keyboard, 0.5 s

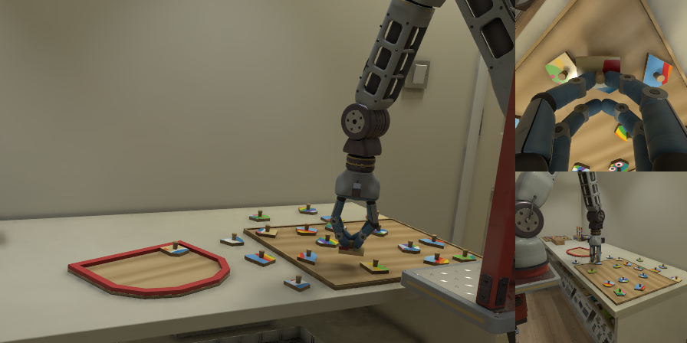R 237 411 1395, 0 100 0, -99 0 16, 6, tips 18 -12 146, 18 10 147, -18 6 145, -18 -6 145. Camera 478, 2 20 98, 100 -9 0

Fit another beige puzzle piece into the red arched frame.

> a136 r5 s46 e34 x6 thumb 0 2 -1 index 0 -3 -1 middle 0 -3 -1 ring 0 3 -1
